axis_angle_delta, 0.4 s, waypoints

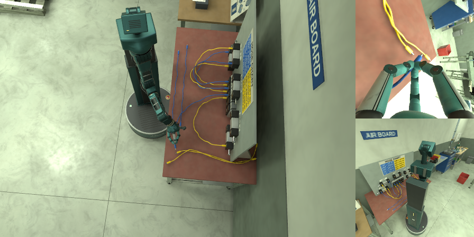R 531 100 74, 78 -7 -62, 24 -89 39, 1, tips 0 -10 153, 5 3 152, -9 5 154. Base. Camera 973 -48 2122, -29 10 -95, 25 97 3

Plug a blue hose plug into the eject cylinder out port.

position: 0.5 2.2 5.9; rotation: -0.03 -0.20 0.98 6.6; gripper: 0.0; thumb: 0.0 0.8 -0.4; index: -0.7 -0.3 -0.4; middle: 1.0 -0.6 -0.6
base: 0.0 0.0 0.0
